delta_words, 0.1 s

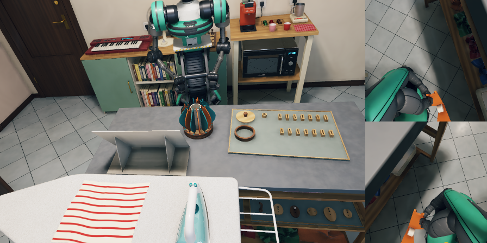R -104 1086 1441, 59 75 -30, -78 62 1, 0, tips 16 40 123, 16 55 125, 7 45 63, -10 43 56, -22 41 51. L 63 1081 1436, -60 76 -27, -77 -63 -8, 0, tips 15 -39 124, 16 -54 125, 6 -45 62, -10 -43 56, -22 -42 51. Base. Camera 1764, -8 63 77, 99 13 0

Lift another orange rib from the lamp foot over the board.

R left 1 up 21 away 1 tipaway 0t501509497i501492497r500500500l500500500 L up 21 away 1 tipaway 0t502488496i501510497r500500500l500500500 B500500500
